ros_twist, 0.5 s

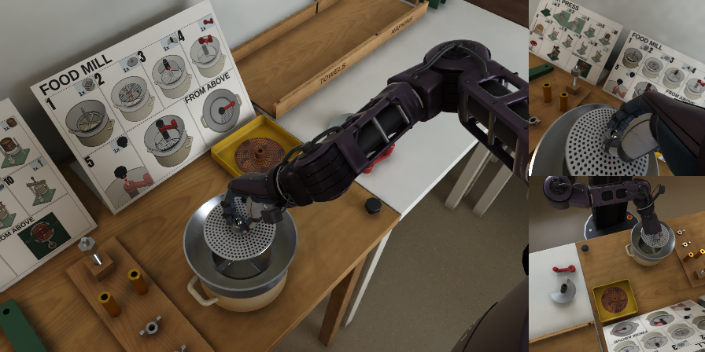R 465 -39 188, 5 33 -94, 99 -10 2, 13, tips 14 26 104, 21 51 105, 6 53 105, -9 36 47, -18 35 43. Base. Camera 189 223 804, 39 -47 -79, -77 -64 0

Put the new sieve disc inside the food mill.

twist: {linear: {x: 0.000, y: -0.002, z: -0.015}, angular: {x: 0.05, y: 0.00, z: 0.00}}
gripper: {position: 0.000}
thumb: {thumb_x: 0.000, thumb_y: 0.000, thumb_z: 0.000}
index: {index_x: 0.000, index_y: 0.000, index_z: 0.000}
middle: {middle_x: 0.000, middle_y: 0.000, middle_z: 0.000}
ring: {ring_x: 0.000, ring_y: 0.000, ring_z: 0.000}
little: {little_x: 0.000, little_y: 0.000, little_z: 0.000}
cmd_vel: {linear: {x: 0.000, y: 0.000}, angular: {z: 0.000}}
